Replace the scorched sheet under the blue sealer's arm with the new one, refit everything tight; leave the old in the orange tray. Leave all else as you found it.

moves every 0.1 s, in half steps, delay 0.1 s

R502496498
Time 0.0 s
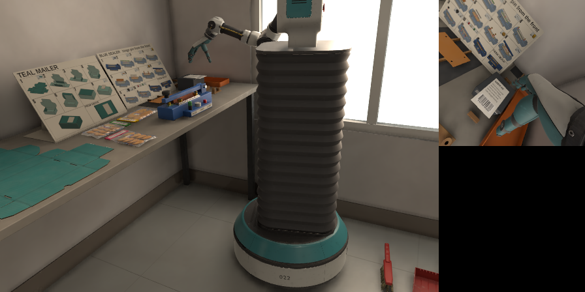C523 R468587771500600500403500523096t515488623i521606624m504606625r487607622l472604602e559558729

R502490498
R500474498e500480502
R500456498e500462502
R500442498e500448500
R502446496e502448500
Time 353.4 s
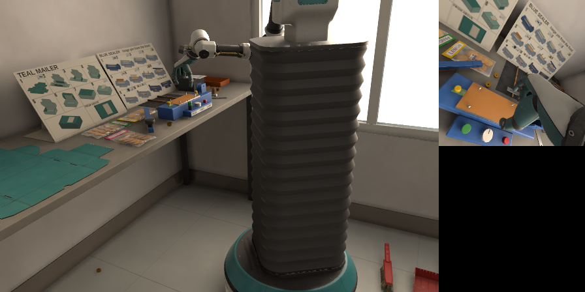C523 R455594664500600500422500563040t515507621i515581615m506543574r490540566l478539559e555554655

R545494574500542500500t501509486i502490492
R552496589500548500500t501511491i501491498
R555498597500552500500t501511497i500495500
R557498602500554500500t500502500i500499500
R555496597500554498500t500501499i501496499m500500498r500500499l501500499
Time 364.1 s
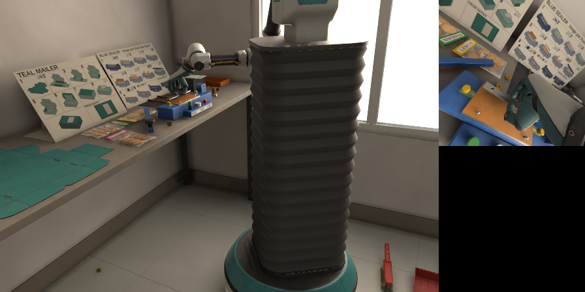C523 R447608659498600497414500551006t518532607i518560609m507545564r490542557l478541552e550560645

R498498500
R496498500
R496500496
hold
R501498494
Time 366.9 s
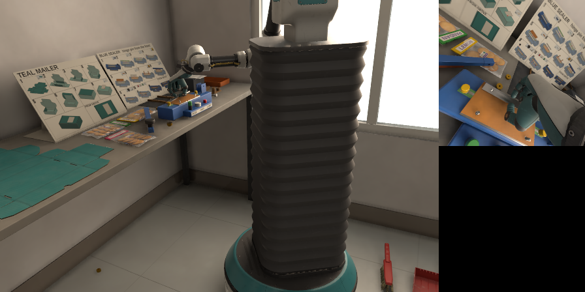C523 R446610659498600497414500551005t517532606i518561609m506545564r490542557l478541552e550560644

hold
R502498498
hold
hold
R500496498
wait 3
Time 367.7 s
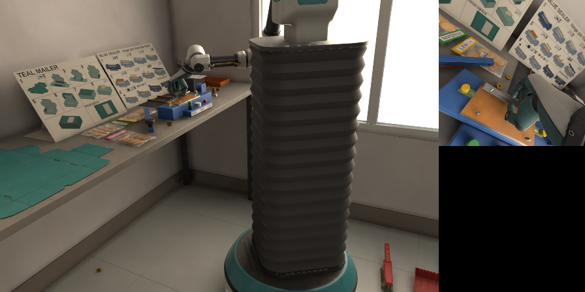C523 R446610659498600497414500551005t517532606i518561609m506545564r490542557l478541552e549560644

R498498500
R498498502
hold
R502496498
R504496496
R507496495
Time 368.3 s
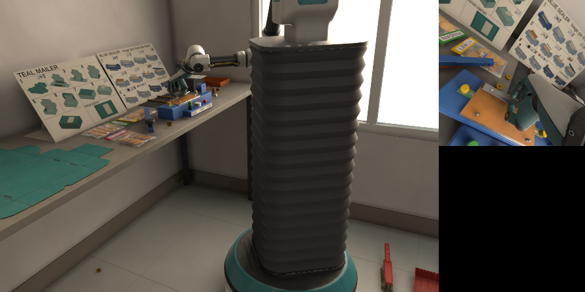C523 R446610660498600497414500551005t517532607i518560609m506545564r490542557l478541552e549560644

R507498493
R505498494t500502499
R504498496
R502498498i501493496
R500498498
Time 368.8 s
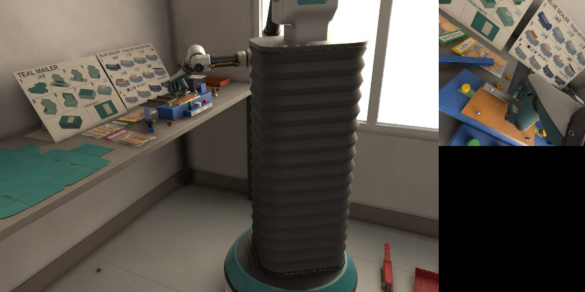C523 R447610659498600497414500551005t517533606i518561609m507545564r490542557l478541552e550560644

hold
hold
hold
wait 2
R502502498
R502508498t501502499i501495498
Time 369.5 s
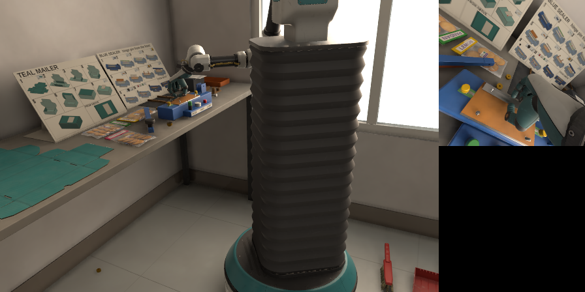C523 R446610659498600497414500551005t517532607i518561608m507545564r490542557l478541552e549560644

Rt500501499i500498499
Rt500499500i500501500
Rt500496500i500503500
Rt499494501i499505500
Rt500494500i499508499m500499504r500498503l500498502
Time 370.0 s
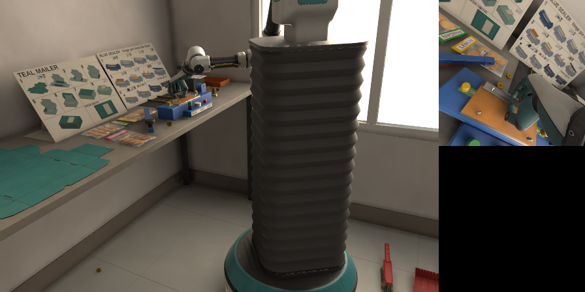C523 R447611659498600497414500551009t517530607i518562608m507545564r490542557l478541552e550560643

Ri499506500m500499507r501497504l501498503
Ri500503499m500499507r500499506l501498503
Rm500500505l501500505
Rm500500503r500501503l500500504
Rm500500502r500500502
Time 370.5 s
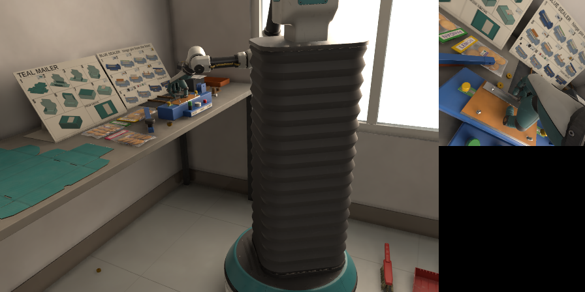C523 R447611659498600497414500551016t517525606i517569607m506543572r490540564l479539557e550560643

Rr500500502l500500502
hold
Rr500500501
R500488502
R499472506
R498468518
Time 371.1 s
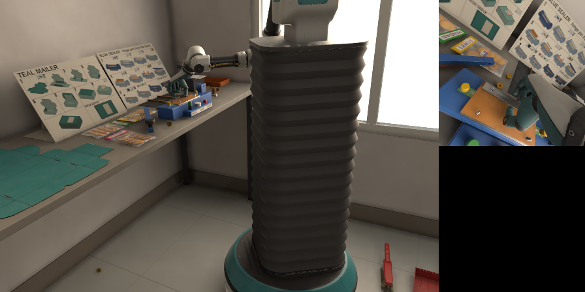C523 R447609660498600497414500551016t517525606i517569607m506543574r490540566l479539560e550560645

R499476532
R499490556502498498500
R497498578502496498500
R495504594502496498500
R495504602502496498500
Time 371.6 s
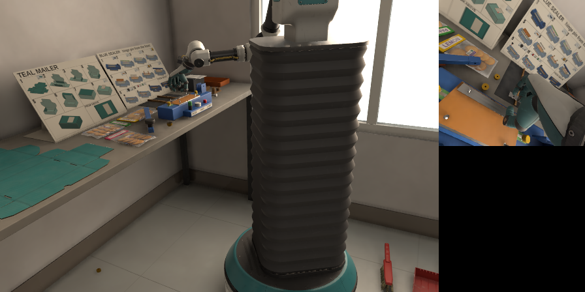C523 R446607676499600498413500549016t517525606i517569607m506543574r490540566l479539560e548553657

R495502596504496500500
R496500582504498500500
R498510562
R498524546502498500500
R499534528
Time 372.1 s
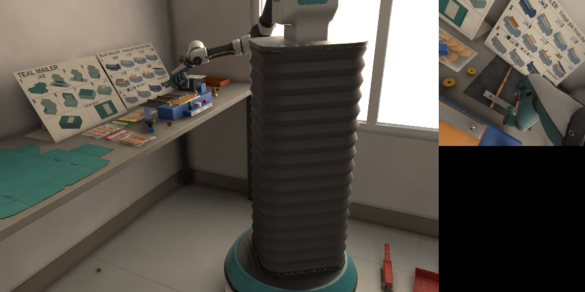C523 R445611695500600500412500547016t517525606i517569607m506543574r490540566l479539560e544547664

R501532512
R502522502
hold
hold
hold
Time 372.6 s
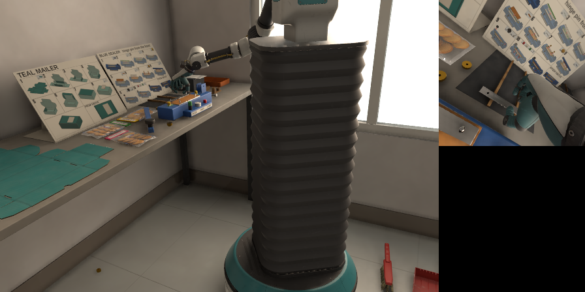C523 R445616697500600500412500547016t517525606i517569607m506543574r490540566l479539560e542548661

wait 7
R502512496
R502526496
R500532498
R498528498
R500522498
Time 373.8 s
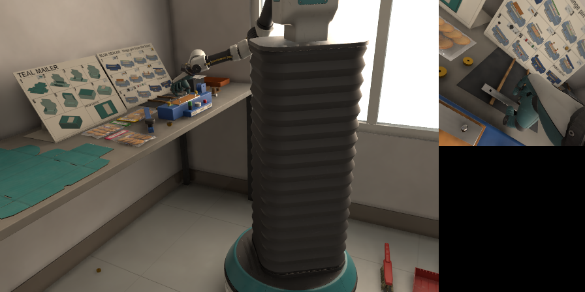C523 R445621697500600500412500547016t517525606i517569607m506543574r490540566l479539560e539550658

R502516498
R500506496
hold
R500496498
Rt501505500i501495500
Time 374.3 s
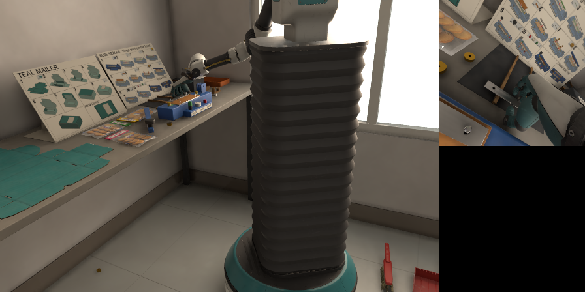C523 R445625697500600500412500547016t517525606i517569607m506543574r490540566l479539560e538551656

hold
hold
Rt500502500i500495501
Rt500501500
Rt500502500i500495500
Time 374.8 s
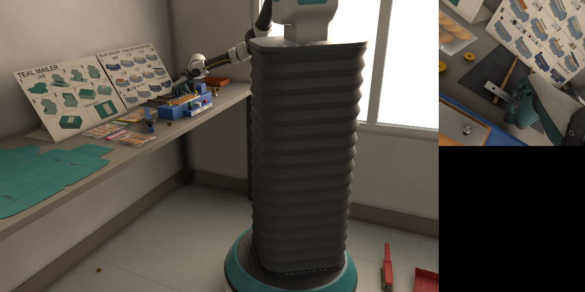C523 R445624697499600500412500547007t518530607i518562608m507543574r490540566l479539560e538551657

Rt500503500i501494500
Rt500504500i501494500
Rt500501499i500498499
Rt500503497i500496496m500500498r500500498l500500498
Rt500504497m500500497r500500497l501500497
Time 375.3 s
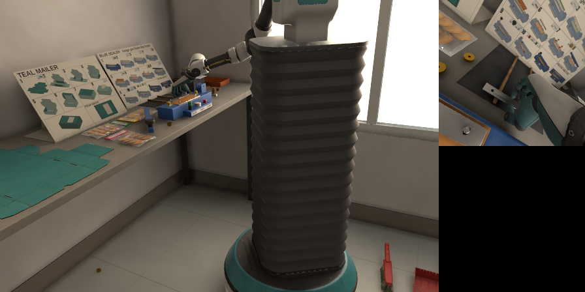C523 R445624697500600500412500547005t517531607i518560609m507543573r490540566l479539559e538551657

Rt500505498i501494497m500500497
Rm500500497r500500497l501501497
hold
Rm500500497r500500497l500500498
R500490498m500500497r500500497l500500498
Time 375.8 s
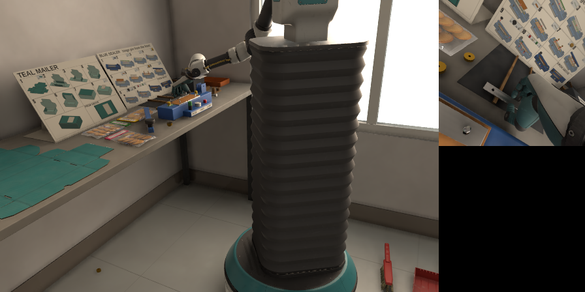C523 R445624697500600500412500547005t518532607i518560609m507543569r490540561l479540555e538551657

R500482496
R500476498m500500497r500501498l500501498
R502474498
R500470500
R500468498m500501499r500501499l500501499
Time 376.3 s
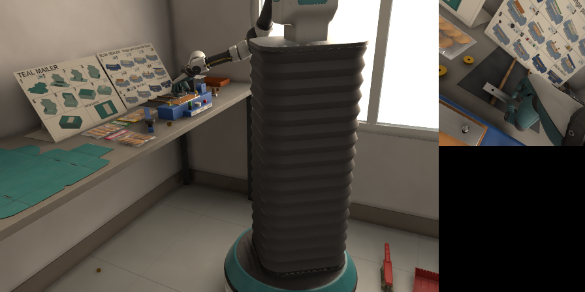C523 R445620697499600500412499547005t518531607i518560609m507543565r490541558l479541553e541550659

R500466498
R502468498
R502478498
hold
R500496498
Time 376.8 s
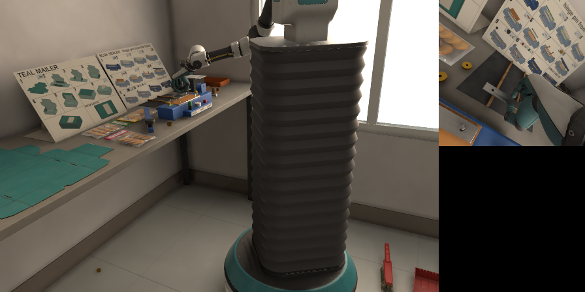C523 R445614697500600500412500547005t518531607i518560609m507544564r490542558l478541552e543548662

hold
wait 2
R500476498
R500454496
R503436488
R508436475
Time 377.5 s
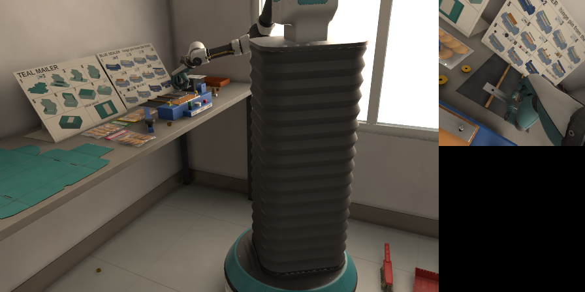C523 R445607696499600500412499547005t518531607i518560609m507544564r490542558l478541552e545545666

R512446457
R516462439498502498500
R519478427498504498500
R521490420
R524496414500502500500
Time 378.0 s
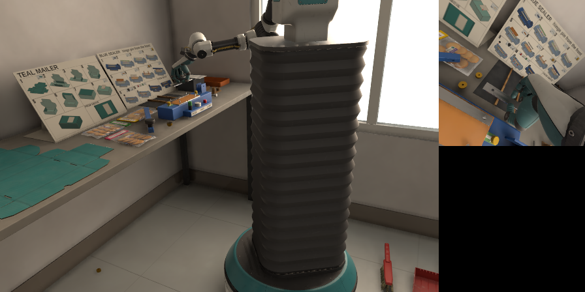C523 R449599682500600500412500548005t518531607i518560609m507544564r490542558l478541552e552545667

R524498412500502500500
R524498410498504498500
R524498412
R519496423
R518500435500502500500
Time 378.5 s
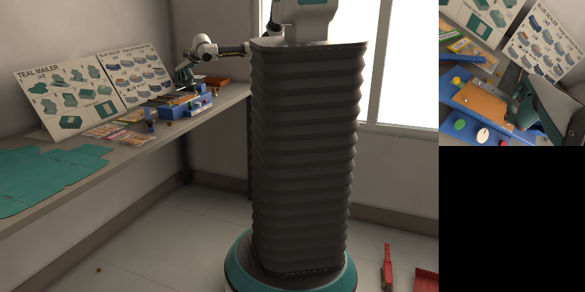C523 R455599661500600499414501550005t518531607i518560609m507544564r490542558l478541552e557555653

R513508449
R509518463
R504524478
R501522490
R500512496
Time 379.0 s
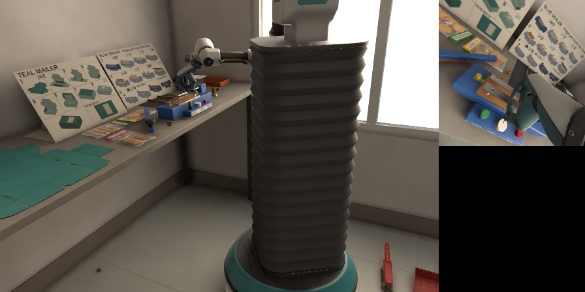C523 R457604653500600499414501551005t518531607i518560609m507544564r490542558l478541552e559561643

R500504498
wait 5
R498496498
hold
R498498498
hold
hold
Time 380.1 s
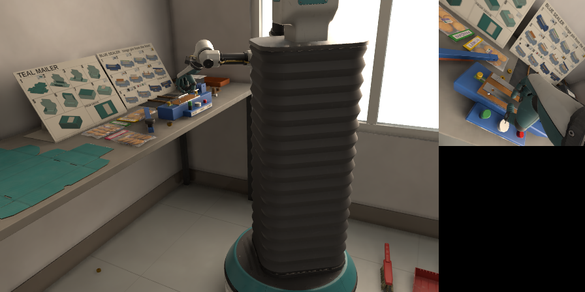C523 R457605653500600499414501551005t518531607i518560609m507544564r490542558l478541552e559561643

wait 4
R500502498
R500508498
R500512500502502500500
R500510500502502502500
R498506498
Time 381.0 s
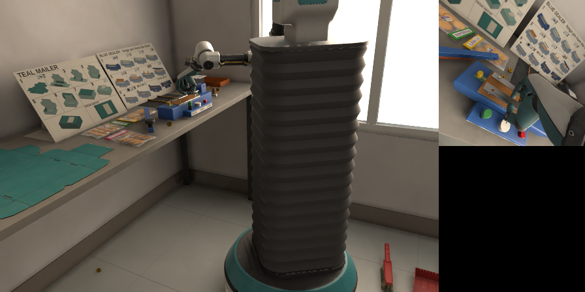C523 R457607653500600500414500552005t518531607i518560609m507544564r490542558l478541552e559561641

hold
R498500498
hold
R500500496
hold
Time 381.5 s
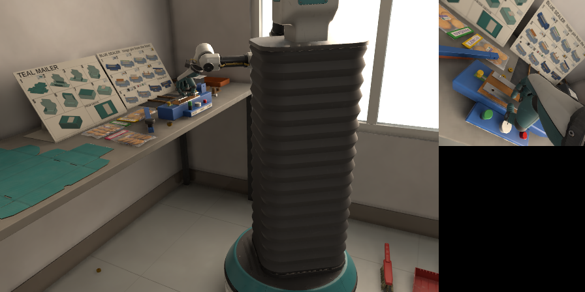C523 R457608653499600500414500552005t518531607i518560609m507544564r490542558l478541552e559561641

R502500496
R504498498
R502498500
R498498502
R496500502
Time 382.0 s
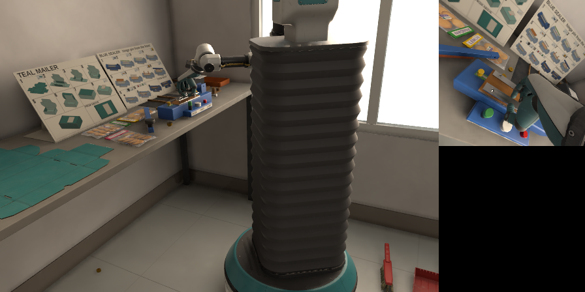C523 R457608653499600500414500552005t517531607i518560609m507544564r490542558l478541552e560561641

R496500500
R498500496
hold
R501498494
R503498494
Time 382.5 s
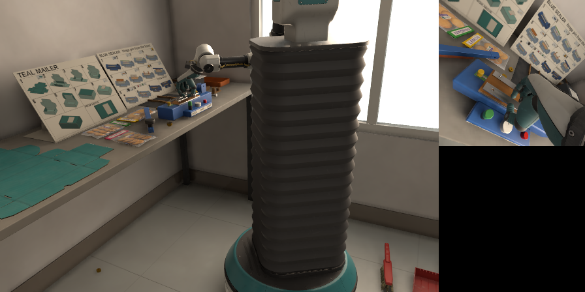C523 R457609653499600500414500552006t518531607i518559609m507544564r490542558l478541552e559562640

R502500496
R502500500
hold
R500500502
R500502500
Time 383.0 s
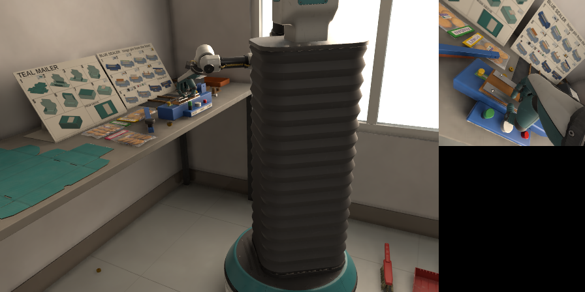C523 R457609653499600500414500552006t518531607i518560609m507544564r490542558l478541552e559562640

R498504498
hold
hold
hold
hold
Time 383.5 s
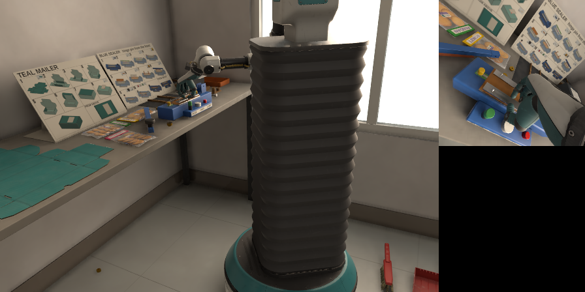C523 R457610653499600500414500552006t518531607i518560609m507544564r490542558l478541552e559562640

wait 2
R500500498t500505497i501495498
R500504498t500504497i501496498
Rt500501499i500499499
Rt500499500i500501500
Rt500496501i500503500
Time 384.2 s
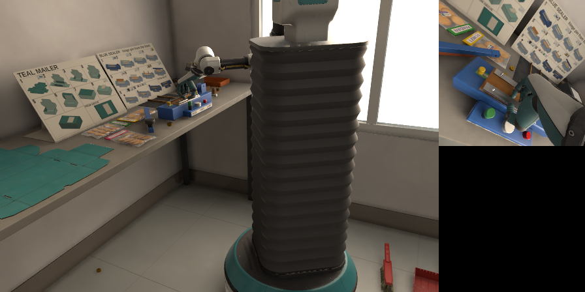C523 R457611653499600500414500552005t518532607i518560609m507544564r490542558l478541552e559562640

Rt500494501i500505500
Rt500494500i499509499m500499504r500500502l500499502
Rt500497499i499506499m500500506l501497503
Rm500500506r500499506l501498504
Rm500500506l501498503
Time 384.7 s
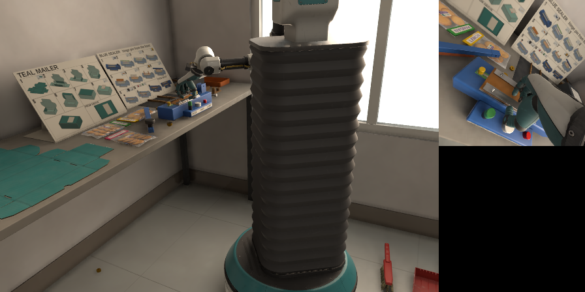C523 R457611653499600500414500552016t518525607i517568608m507544569r490542560l479539554e559562640

Rr500499505l500500502
Rr500500502l500500502
Rr500500502l500500502
hold
Rm500500501l500500502
R500490498
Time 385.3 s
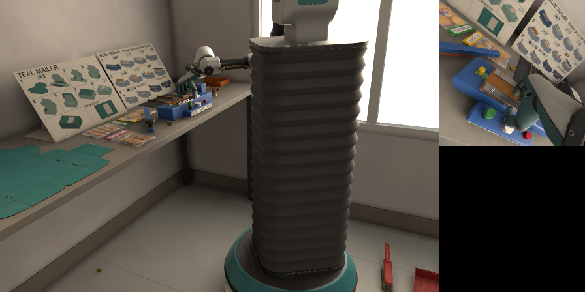C523 R457611653499600500414500552016t518525607i517569608m507544574r490541566l479539559e559562640

R500474498
R500464498
R500464498
R500476498
hold
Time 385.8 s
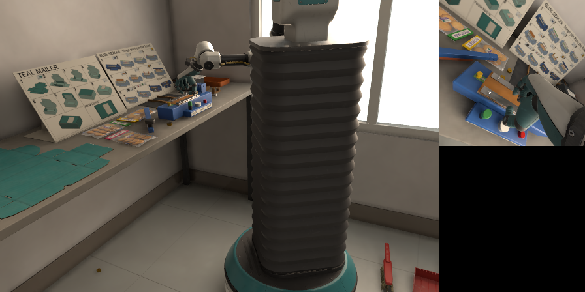C523 R457605653499600500414499552016t518525607i517569608m507544574r490541566l478539560e559561642

hold
R498496498
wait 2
Rt500498504i500504506m499500504
Rt500488513i500515515m498505522
Rt499475517i502528516m498528543
Rt500468512i505530509m501552544
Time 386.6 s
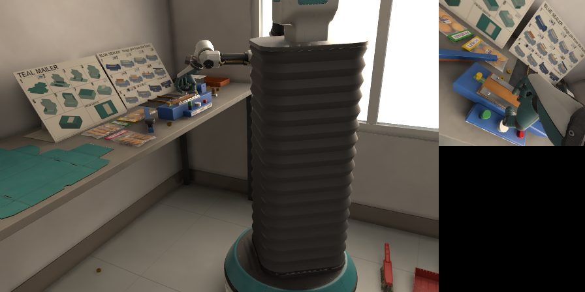C523 R457604653499600500414500552028t518519615i517579620m504544588r490541566l478539560e559561642

Rt500474504i504519502m503553529
Rt498486499m501539509
Rt498495499i503503500m500518501
hold
hold
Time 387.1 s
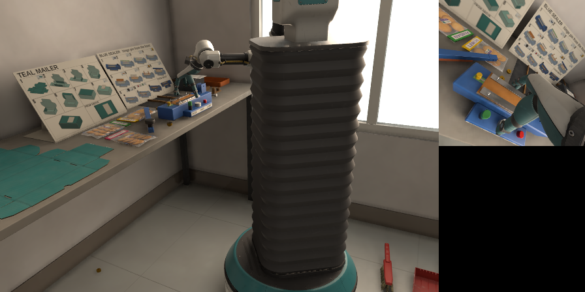C523 R457604653499600500414500552096t516488623i523605624m506605626r490541566l478539560e559561642

R496482500t500510502i500494501m500495500
R490470503500498500500t500511501i500488500m500489499
R477470508500494500500t500514501i500490500m500489500
R465486513500492500500t500511500i500494499m500489500
R448498521500490500500t499511500i500492499m500488500
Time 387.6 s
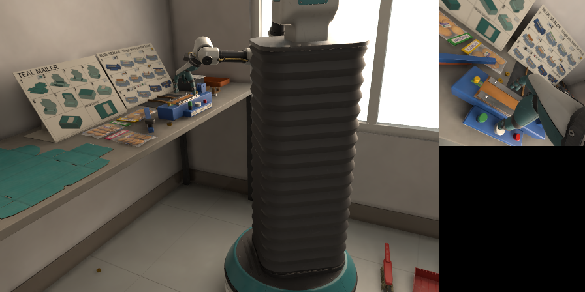C523 R454600654499600500413500550077t516501625i523592626m506595625r490541566l478539560e555560645

R433504528500486500500t500512500i500489500m500488500
R416506534500482500500t500511500i500489500m500488500
R406508540502480500500t500510500i500488500m500488500
R410508538502482500500t500499500i500499500m500499500
R420508535502484500500t500504499i500497499m500497499r500500498l501501498
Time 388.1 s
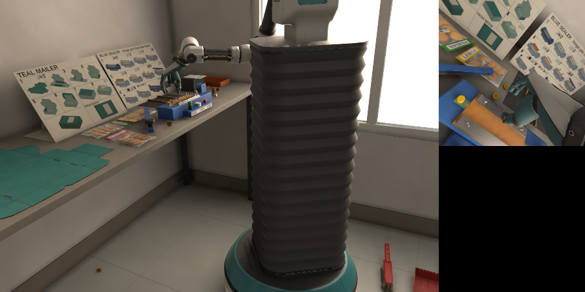C523 R435602663500600500407500537045t515517625i523577626m506577626r490541566l478539560e536557646

R435514528500486502500t500503500i500496500m500497500r500499500l501500500
R446522521500488502500t500504500i500495500r500500501
R463536513502492502500t500499500i500501500m501500500l500500501
R477544508t500505499i500498499m500498499r500500499l500500499
R492542501502498500500t500500499i500499500m500499500r499500500l499500500
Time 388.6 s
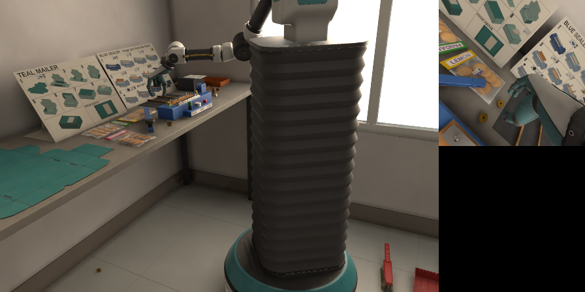C523 R421609669500600500404500528041t515518624i523575625m507575625r490540566l479539560e521553642

R498530500t500505500i500496500m500497500r500500499l500500499
R502514496t500505500i500497500m500497500r500500497l500500498
Rt500506499i500497499m500497499l501501497
Rt500498500i500501500m500501500r500500501l500500501
Rr500500502l500500502
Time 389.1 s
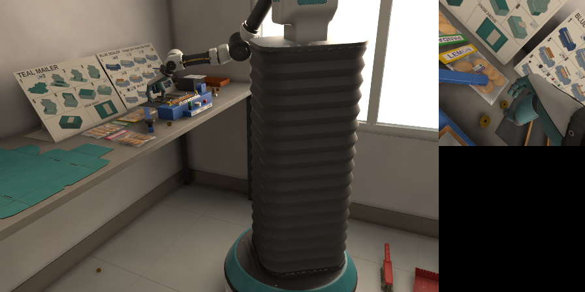C523 R420615669500600500404500527030t515526623i523571625m506571625r490540563l479539557e520553641

Rl500500502
Rr500500501l500500501
hold
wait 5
R504510500
R504524500
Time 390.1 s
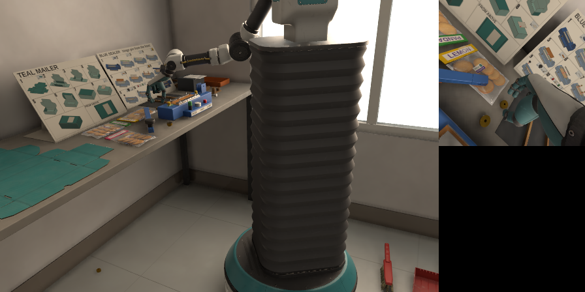C523 R420615670500600500404500527037t515521624i523573625m506573625r490540566l478539560e520553640

R504530500
R502526500
R502520500
R500514498
R502506498
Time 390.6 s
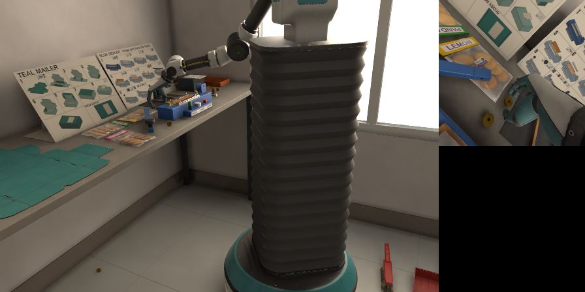C523 R420622670500600500404500527037t515521624i523573625m506573625r490540566l478539560e517552638

hold
hold
Rt500504500i500496500m500496500
hold
Rt500504500i500496500m500495500
Rt500503500i500496500m500495500
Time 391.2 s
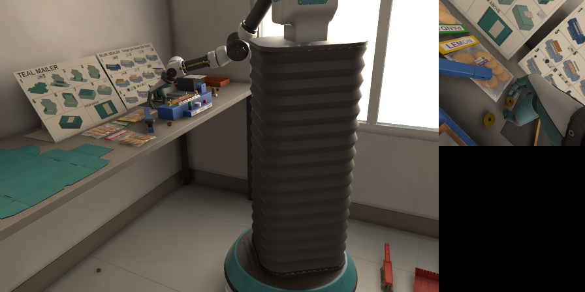C523 R420623670500600500404500527030t515524624i523569625m506570625r490540566l478539560e517552638

Rt500503500i500496500
Rt500503500i500496500m500495500
Rt500503500i500496500m500495500
Rt500503500i500496500
Rt500504500i500496500m500495500
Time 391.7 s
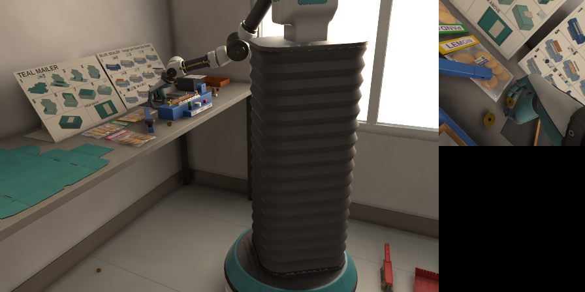C523 R420623670500600500404500527020t515528624i523564625m506563625r490540566l478539560e517552638

Rt500499500i500496500m500495500
Rt499500500i501500500m500499500
Rt500505499i500499499m500499499l501500499
Rt501511497i499498499m500499498r500500497l501500497
R502494498t501509498
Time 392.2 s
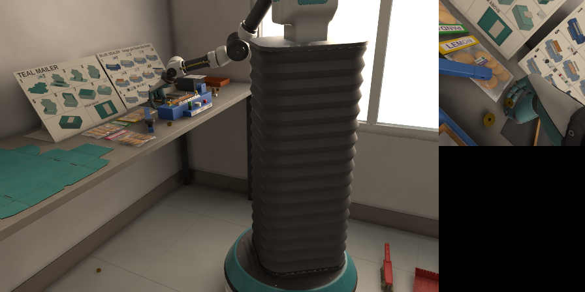C523 R420623670500600500404500527017t515529624i524562625m506560625r490540566l479539559e517552638

R500488498t501505499r500500497
R500482498t500505499i500496499m500496499r500500497l500500498
R502476498l501500498
R502466498t500507498i500495499r500500497l501501498
R502458498t500508498r500500497l501501498
